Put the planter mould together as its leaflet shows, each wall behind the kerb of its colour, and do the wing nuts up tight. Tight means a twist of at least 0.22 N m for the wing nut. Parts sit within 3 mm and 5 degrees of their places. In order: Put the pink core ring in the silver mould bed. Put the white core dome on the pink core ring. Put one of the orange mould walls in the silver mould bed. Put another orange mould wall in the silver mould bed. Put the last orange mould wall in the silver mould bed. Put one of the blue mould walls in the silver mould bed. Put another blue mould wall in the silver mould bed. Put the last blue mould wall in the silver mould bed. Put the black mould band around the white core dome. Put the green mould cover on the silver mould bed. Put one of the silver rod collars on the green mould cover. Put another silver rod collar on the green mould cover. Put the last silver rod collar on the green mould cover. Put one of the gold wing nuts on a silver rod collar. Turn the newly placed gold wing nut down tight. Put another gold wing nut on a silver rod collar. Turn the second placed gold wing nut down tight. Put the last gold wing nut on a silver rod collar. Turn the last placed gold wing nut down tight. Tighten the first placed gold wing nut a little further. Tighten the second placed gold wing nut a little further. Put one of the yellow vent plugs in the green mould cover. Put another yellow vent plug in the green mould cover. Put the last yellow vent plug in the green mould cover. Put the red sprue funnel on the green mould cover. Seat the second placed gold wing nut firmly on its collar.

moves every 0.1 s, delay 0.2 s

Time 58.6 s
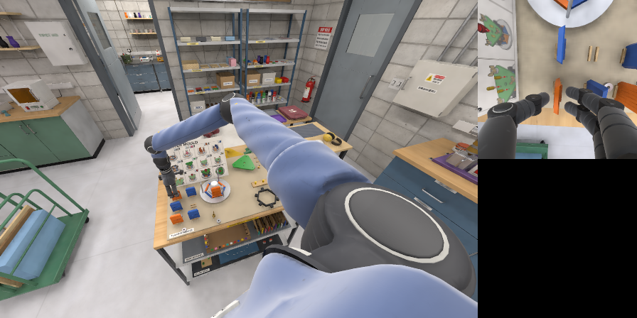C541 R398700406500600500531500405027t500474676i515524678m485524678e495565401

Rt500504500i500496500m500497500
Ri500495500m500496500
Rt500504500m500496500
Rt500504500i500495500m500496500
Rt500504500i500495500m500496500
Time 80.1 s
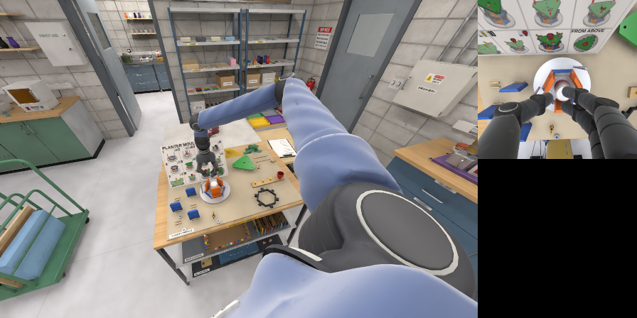C541 R448680424501600502600499506014t500481677i515517678m485517678e544551409

R473498487500545501500
R471499487500546501500
R468499486500546501500e474513499
R468502486500542501500e471513499
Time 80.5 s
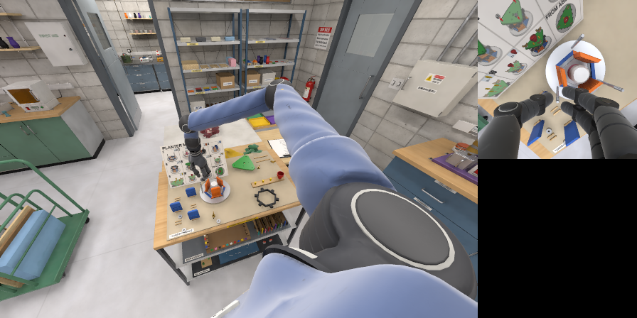C541 R436680419500600501581500441014t500481677i515517678m485517678e535557409

R468509486500536500500e470518497
R475516488500525500500e474519497
R485521493500511501500
R495523495
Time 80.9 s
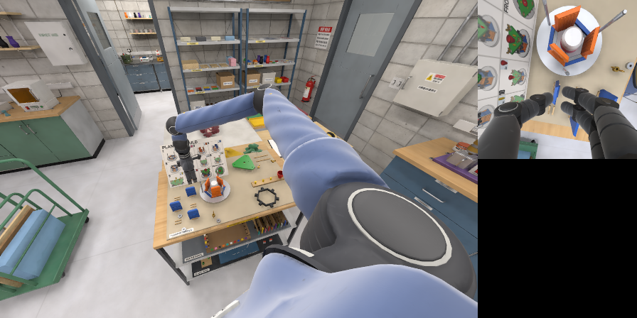C541 R422682414500600500534500406014t500481677i515517678m485517678e523561408

R499516498
R500510498
hold
hold
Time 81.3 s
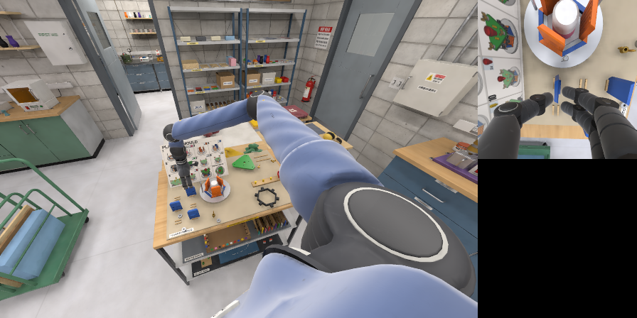C541 R420690413499600500529500404014t500481677i515517678m485517678e521566407

hold
hold
hold
hold
hold
